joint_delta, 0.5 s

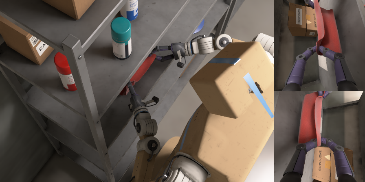R joints -12 32 -7 115 -28 -12 41, 423 -205 1067, 76 57 -31, 35 4 94, 0, tips 0 -2 146, 0 9 147. L joints 20 17 -71 103 22 -33 33, 422 -39 1065, 74 -59 -31, -35 5 -94, 0, tips 0 6 145, 0 -8 149. Torso joints 689. Camera 8 523 2578, 23 -34 -91, -83 -56 0

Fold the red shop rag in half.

R448514505524492489523500t500525484i500463475 L468519496527475485529501t500474484i500542470
